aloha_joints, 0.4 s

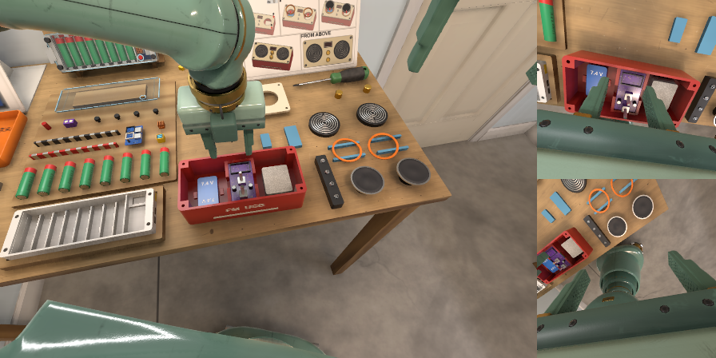R joints 135 38 -95 106 -103 121 -153, 452 -159 288, 0 0 -100, 0 -100 0, 110. L joints 115 35 -102 120 123 -99 132, 440 122 104, 6 4 -100, 30 -95 -2, 49. Torso joints 229. Base. Camera 182 11 447, 52 9 -85, 17 -99 0
[2.002, 0.603, -1.782, 2.095, 2.138, -1.725, 2.308, 0.44, 2.361, 0.670, -1.658, 1.848, -1.793, 2.107, -2.670, 1.00, 0.229, 0.000, 0.000, 0.000]

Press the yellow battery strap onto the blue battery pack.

[1.923, 0.765, -1.720, 1.981, 1.936, -1.730, 1.971, 0.44, 2.362, 0.669, -1.658, 1.847, -1.793, 2.108, -2.672, 1.00, 0.229, 0.000, 0.000, 0.000]
